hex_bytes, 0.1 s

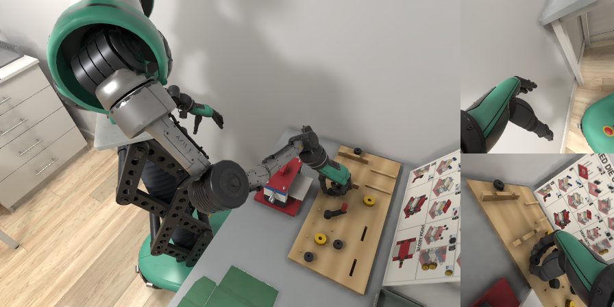R 248 769 547, -2 99 -14, 99 0 -12, 18, tips 15 28 124, 24 60 126, 6 62 125, -10 40 66, -22 39 59. L -176 835 954, 0 100 0, -97 0 -24, 96, tips 15 12 123, 21 -106 124, 4 -106 125, -13 -107 122, -28 -104 102. Base. Camera 1579, -7 72 69, 100 9 0

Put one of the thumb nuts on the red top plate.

7F67FC7BA800800800F9780080080080080080080080080080080080080D7F37F3800800800800800800000800800800800800800800800800800800800800800800800800800
